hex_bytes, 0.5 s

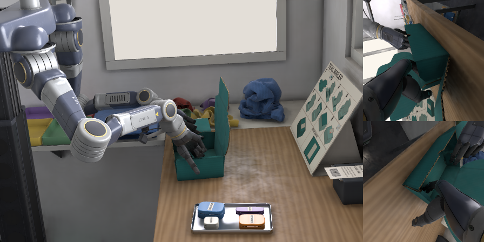R 7 768 1637, 47 80 -37, 13 36 93, 89, tips 15 -5 125, 24 99 125, 7 99 125, -10 39 64, -22 39 60. L 14 750 1877, 85 52 6, -8 0 100, 46, tips 15 -16 125, 23 -77 125, 6 -78 125, -10 -42 61, -22 -40 55. Base. Camera 810, -2 34 94, 100 6 0

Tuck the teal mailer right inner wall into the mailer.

7237DD67A5D88257F812F8008008008008008008008008008047FE7E680080080061391A5E381CC527EE76B80080080080080080080080080080181982C8007F3821800800800
